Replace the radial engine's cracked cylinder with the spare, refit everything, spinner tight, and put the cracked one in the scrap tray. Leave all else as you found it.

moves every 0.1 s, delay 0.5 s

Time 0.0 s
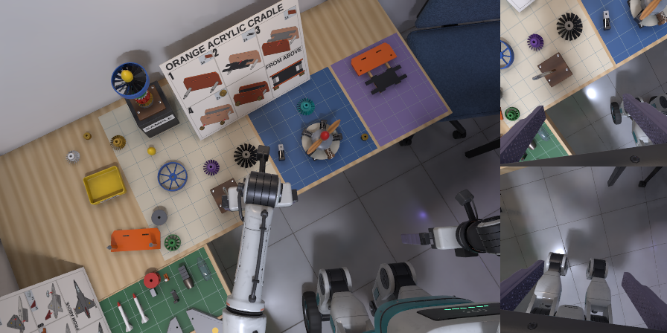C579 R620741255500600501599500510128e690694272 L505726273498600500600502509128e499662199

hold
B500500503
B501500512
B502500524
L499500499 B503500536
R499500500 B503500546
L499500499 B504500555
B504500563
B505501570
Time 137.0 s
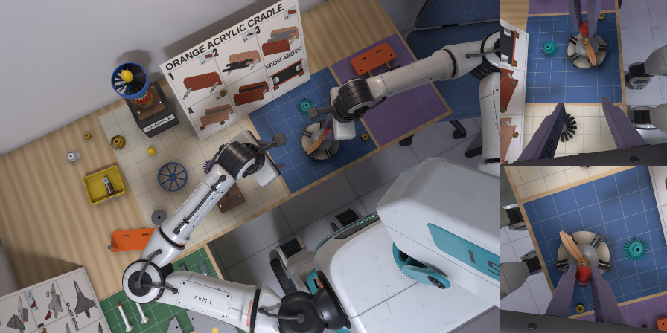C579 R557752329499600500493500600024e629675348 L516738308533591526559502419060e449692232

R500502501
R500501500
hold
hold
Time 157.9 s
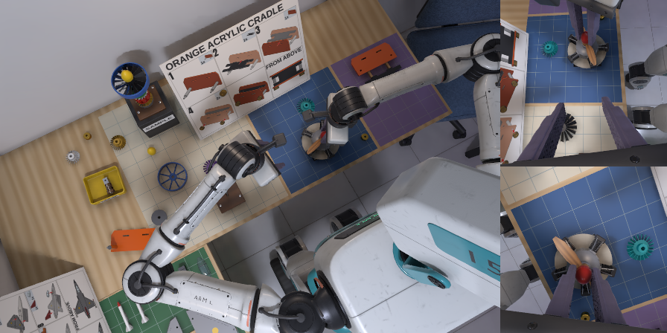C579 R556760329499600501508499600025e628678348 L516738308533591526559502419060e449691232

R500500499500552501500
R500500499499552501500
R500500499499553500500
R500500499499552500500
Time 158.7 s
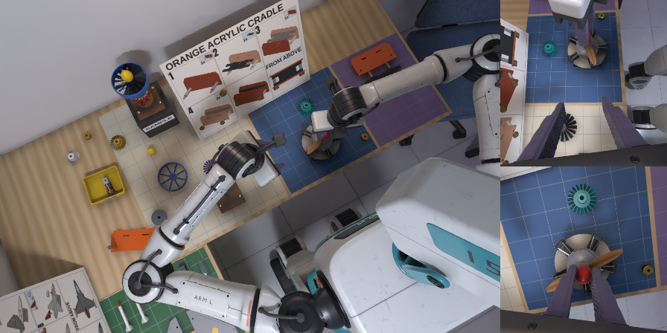C579 R557760329500600501600499506025e628678348 L516738308533591526559502419060e449692232

R500500499500552501500
R500500499500552501500
R500500499500552500500
R500500499500552500500e500497500
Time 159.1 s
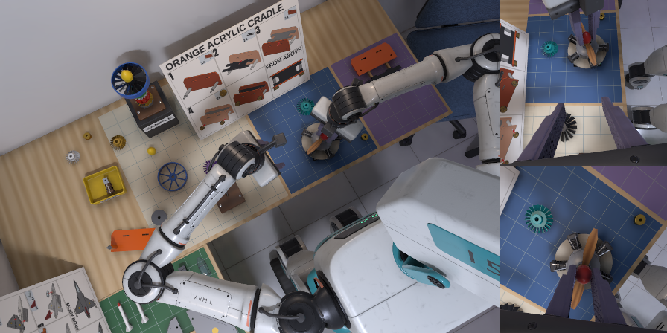C579 R558760328501600500574499433024e628678348 L516738308533591526559502419060e449692232

R500500499500552500500
R500500499500552500500
R500500499500552500500
R500500499500552500500
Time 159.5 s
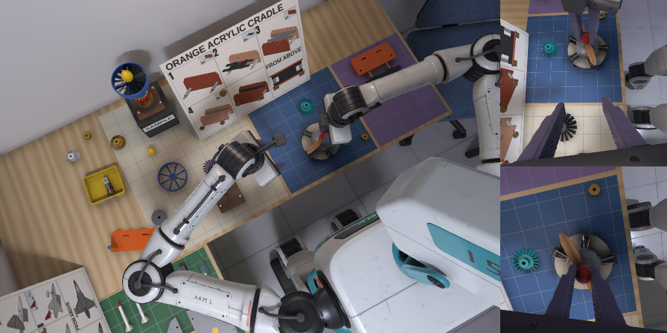C579 R557760328500600500505500400024e628679348 L516738308533591526559502419060e449692232

R500500499500552500500
R500500499500552500500
R500500499500551500500e499498500
R500501499500550500500
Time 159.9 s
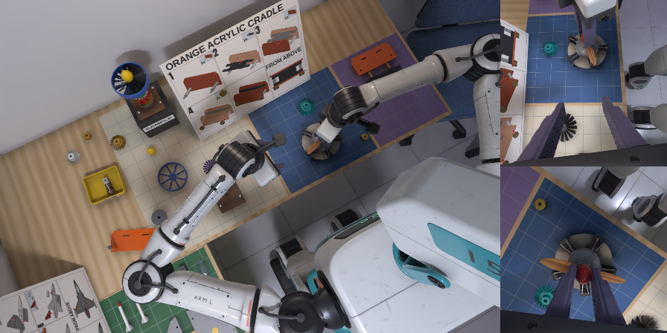C579 R557760327500600499432499426024e628678348 L516738308533591526559502419060e449692232

R500501499500548500500
R500500499500541500500
R500500499499533500500
R500500499499523500500
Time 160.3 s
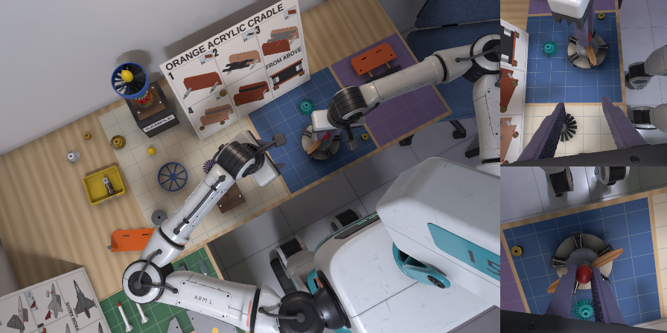C579 R556760327499600500400499496024e628679348 L516738308533591526559502419060e449692232

R500500499500514500500e500498500
R500500499500506500500
hold
hold
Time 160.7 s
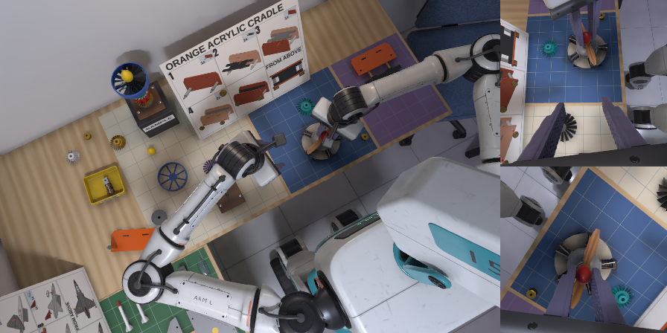C579 R556760328499600500421499561024e628679348 L516738308533591526559502419060e449691232

R500499499500500500514
R500498499500500500512
hold
hold
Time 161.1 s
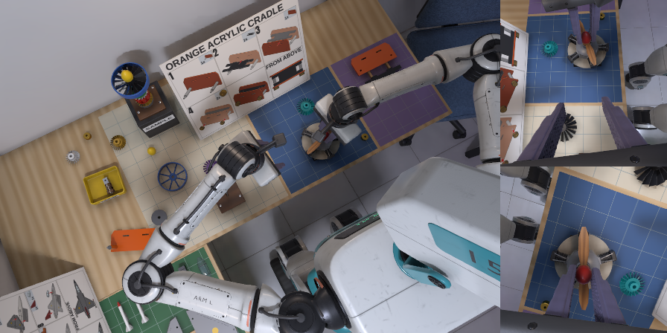C579 R556760328499600500438499579024e628679348 L516738308533591526559502419060e449691232

hold
hold
hold
hold
R500500500500495500500
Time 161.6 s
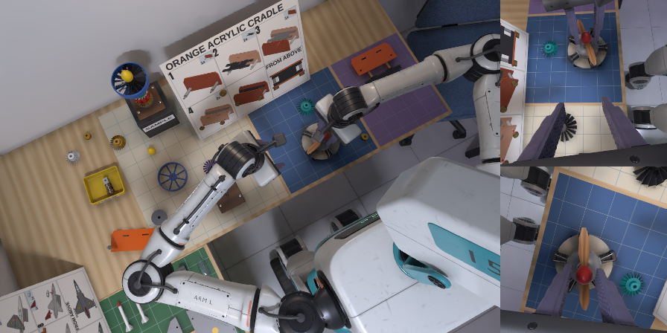C579 R556759328499600500439499579038e628678348 L516738308533591526559502419060e449691232

R500500500500490500500
R500500500500481500500
R500500500500472500500
R501501500500463500500
R501501500500455500500
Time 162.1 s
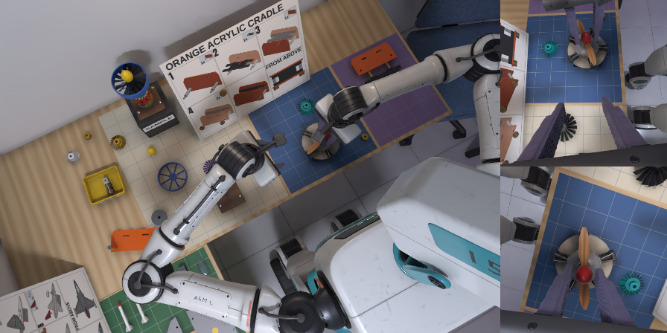C579 R556759328499600500439499579036e628678348 L516738308533591526559502419060e449691232

R500500500500450500500e500498500
R499500500500449500500
R500500500500448500500
R500500500500448500500
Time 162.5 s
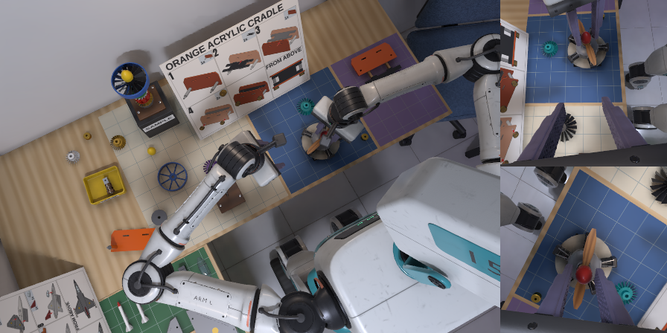C579 R556759327499600500419499559036e628679348 L516738308533591526559502419060e449691232

R500500500500448500500
R500501500500448500500e500499500
R500500500500448500500
R500499500500448500500
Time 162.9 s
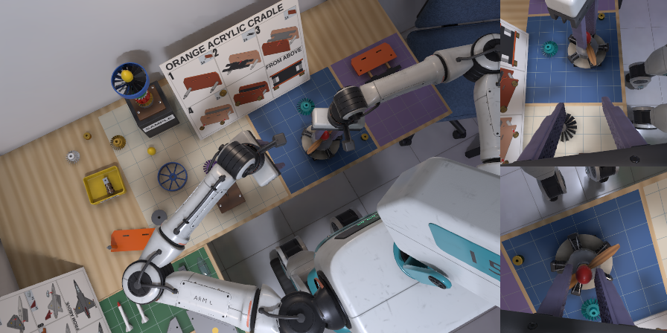C579 R556759327499600499400499491036e628678348 L516738308533591526559502419060e449691232

R500500500500448500500
R500500500500448500500
R500500500500448500500e501496500
R500500500500449500500
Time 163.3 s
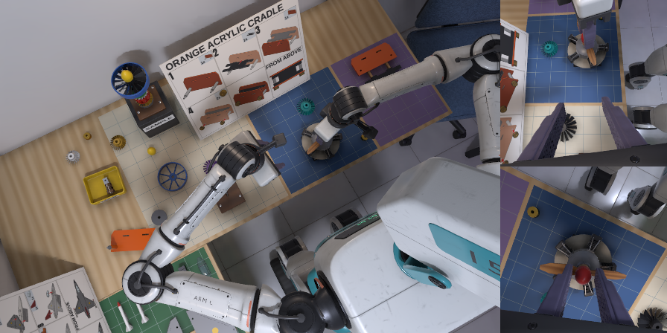C579 R557760327500600499437500423036e628679348 L516738308533591526559502419060e449691232

R499500500500449500500
R499499500500448500500
R500500500500448500500
R500500500500448500500
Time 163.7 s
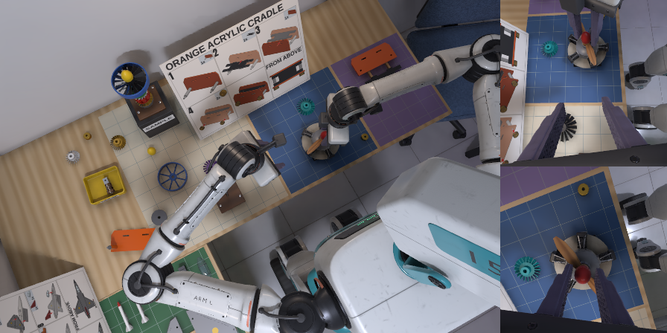C579 R558760327501600500510500401036e628679348 L516738308533591526559502419060e449691232

R500500500500448500500
R501500500500448500500e501499500
R501501500500448499500
R500500500500448499500
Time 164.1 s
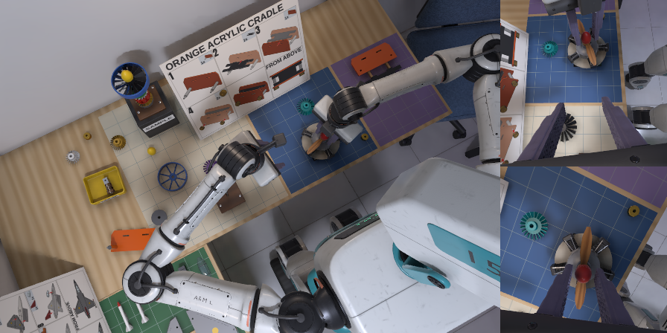C579 R558759328501600500577500437036e628678348 L516738308533591526559502419060e449692232

R500500500500448500500
R500500500500448500500e500498500
R500500500500450500500
R499500500500452500500
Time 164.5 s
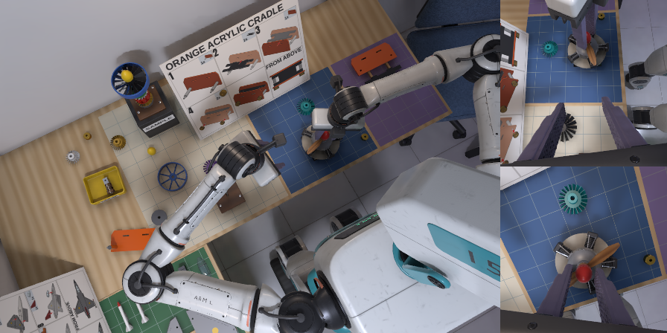C579 R557759328500600501599500510036e628679348 L516738308533591526559502419060e449692232

R500501500500459500500
R500500500500467500500
R500499500500477500500
R500499500500487500500
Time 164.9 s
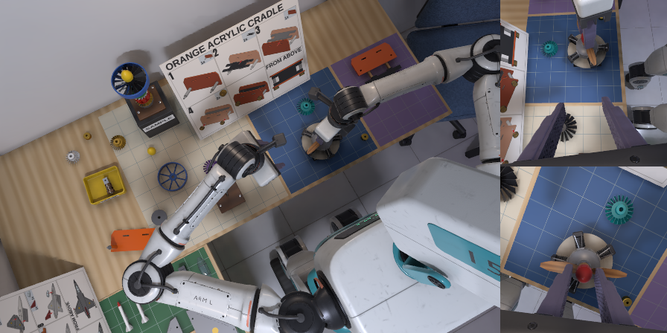C579 R557760328500600501563500578036e628679348 L516738308533591526559502419060e449691232

R500500500500494500500
hold
hold
R500500500500500500463
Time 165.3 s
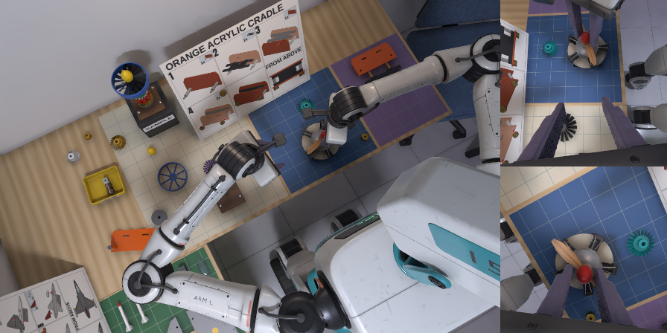C579 R556760328499600500505500600036e628679348 L516738308533591526559502419060e449691232

hold
hold
hold
hold
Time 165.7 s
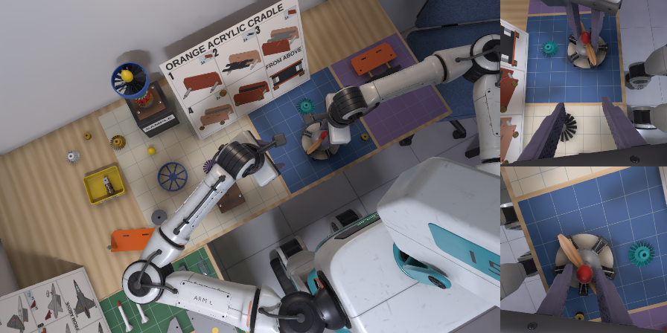C579 R556759328499600500492500600036e628679348 L516738308533591526559502419060e449691232

hold
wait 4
R500500499500505500500
R500500499500510500500
R500500499500518500500e500498500
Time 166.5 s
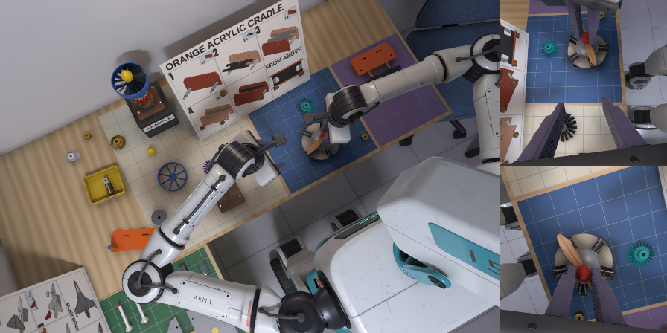C579 R556759328499600500492500600025e628679348 L516738308533591526559502419060e449691232

R500500498500528500500
R500500499500538500500
R501500499500545500500
R501501499500550500500e501497500
R501501499500551500500
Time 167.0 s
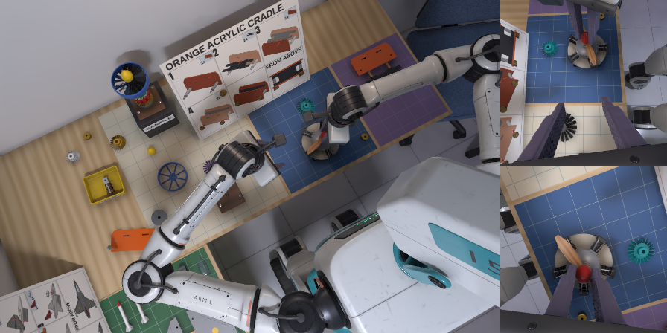C579 R556759329499600500500500600025e628679348 L516738308533591526559502419060e449691232

R501501499500552500500
R501501499499552500500
R501500499499552500500
R500500499499552500500
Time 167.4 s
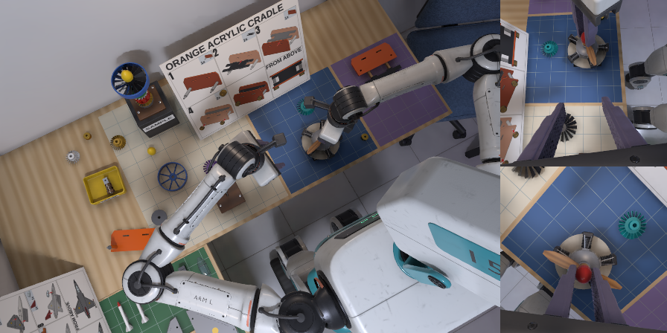C579 R557759329499600501551500586025e628679348 L516738308533591526559502419060e449691232

R500500499499552500500e500499500
R500500499499552500500
R500500499500552500500
R500500499500552500500
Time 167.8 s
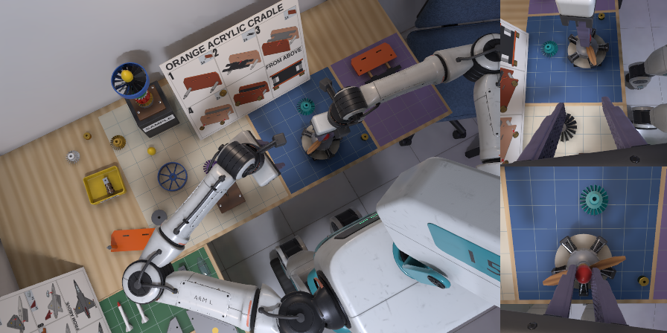C579 R557760329500600501597500525025e628678348 L516738308533591526559502419060e449691232

R500500500500552500500
R500500500500552500500e500498500
R500500499500552500500
R500500499500552500500
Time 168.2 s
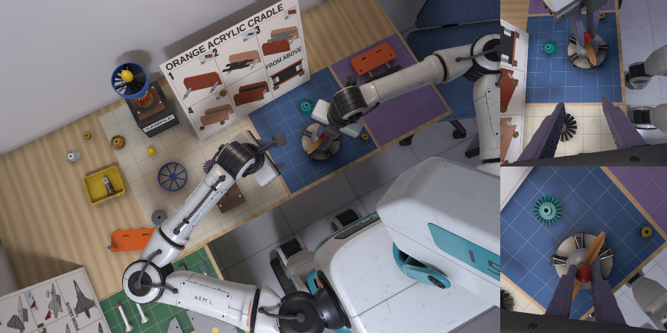C579 R558760328501600500586500449025e628678348 L516738308533591526559502419060e449691232

R500500499500552501500
R500500499500552501500
R501500499500552500500e501497500
R501500499500552500500
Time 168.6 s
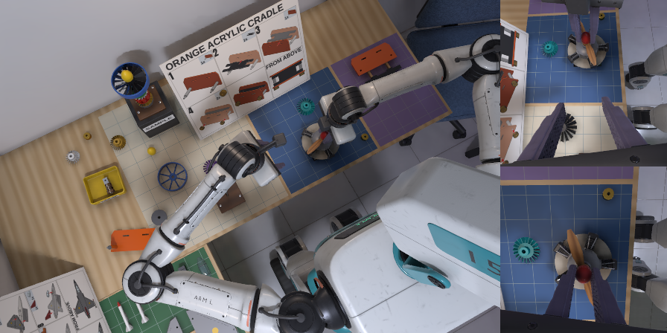C579 R558760328501600500524500403025e628679348 L516738308533591526559502419060e449691232

R501500499500552500500
R501500499499552500500
R501501499499552500500
R501501499499552500500
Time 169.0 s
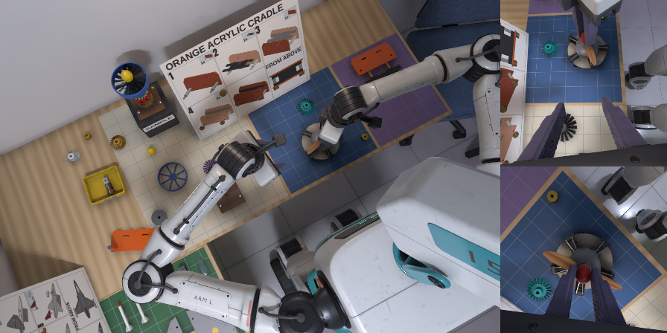C579 R557760327500600500448500414025e628679348 L516738308533591526559502419060e449691232

R501501499499551500500e500499500
R501501500500548500500
R500501499500541499500
R500501499500533499500
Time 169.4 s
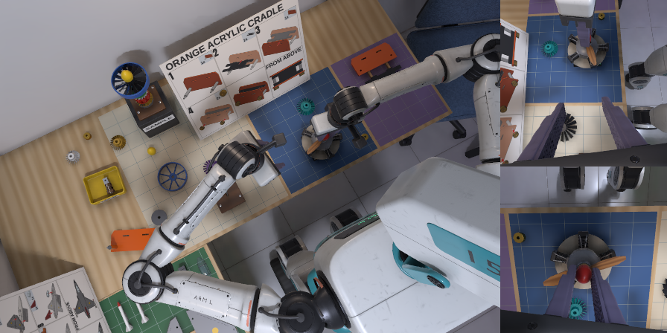C579 R556760327499600500403499476025e628679348 L516738308533591526559502419060e449692232

R500501499499523500500
R500501499499513500500
R500501499500506500500
hold
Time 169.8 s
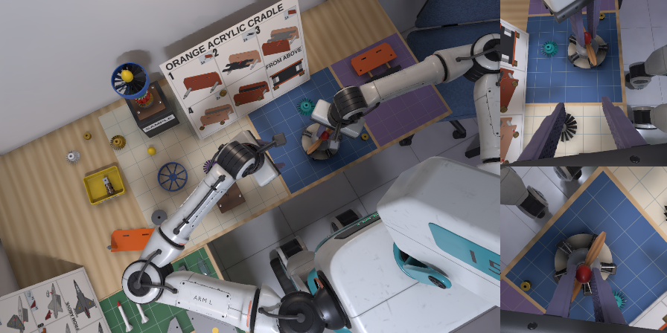C579 R556760328499600500413499550024e628678348 L516738308533591526559502419060e449691232

hold
R500501500499500500515
R500501500499500500512
R500500500500499500500
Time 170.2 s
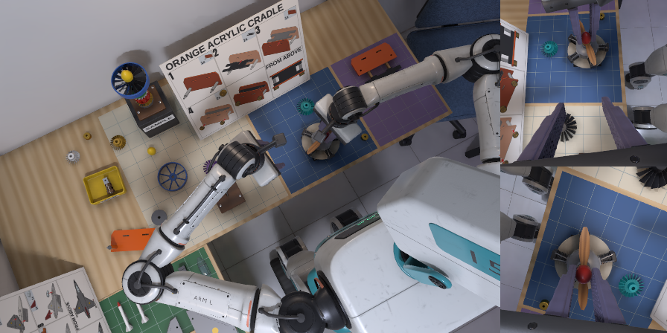C579 R556760328499600500437499578024e628679348 L516738308533591526559502419060e449691232

hold
hold
hold
hold
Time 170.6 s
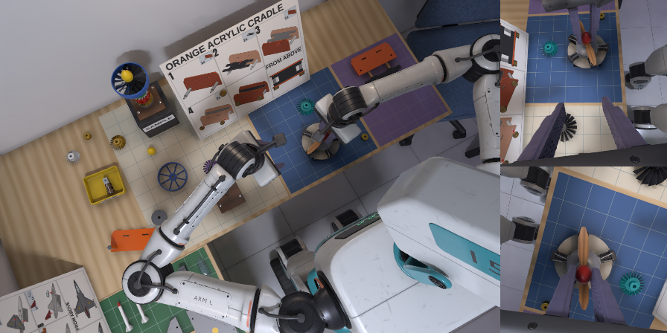C579 R556760328499600500439500579024e628679348 L516738308533591526559502419060e449691232

hold
R500500500500494500500
R500500500500486500500
R500500500500473500500
R500500500500462500500e501496500
R500500499500454500500
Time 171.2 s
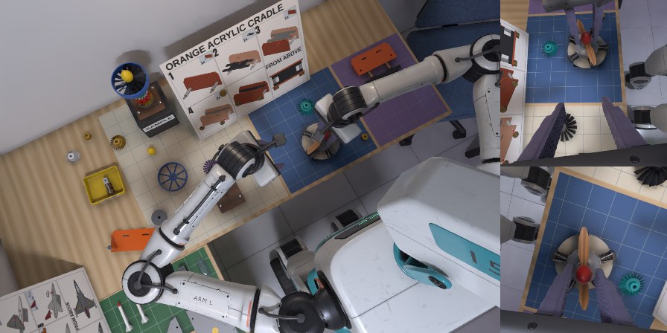C579 R556760328499600500438500579036e628679348 L516738308533591526559502419060e449691232

R500500499500450500500
R500500500500448500500
R500500500500447500500
R500500500500447500500
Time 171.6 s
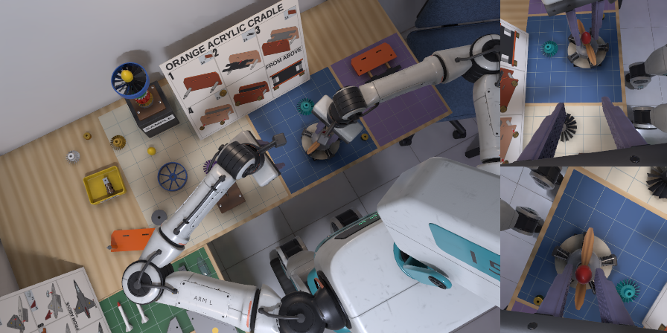C579 R556760328499600500422500563036e628679348 L516738308533591526559502419060e449691232

R500500500500448500500
R500500500500448500500e500498500
R500500500500447500500
R500500500500447500500
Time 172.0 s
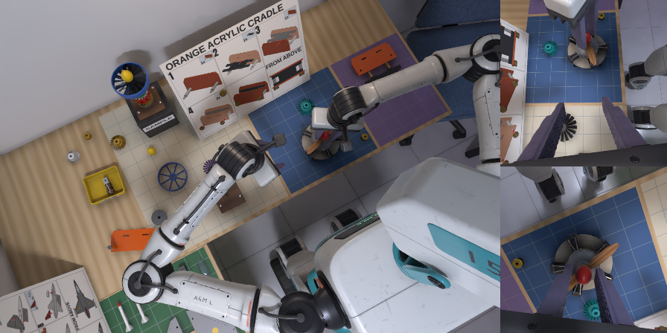C579 R556760327500600499400500494036e628679348 L516738308533591526559502419060e449691232

R500500500500447500500
R500500500500448500500
R501500500500448500500e501499500
R501500500500447500500
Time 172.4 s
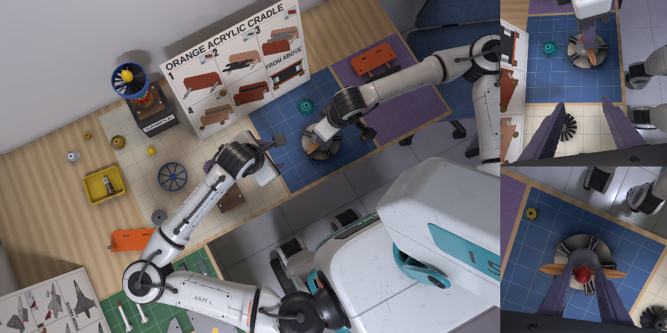C579 R557760327500600499427500432036e628679348 L516738308533591526559502419060e449691232

R500500500500447500500
R500500500499448500500
R500500500500448500500e500497500
R500500500500451500500
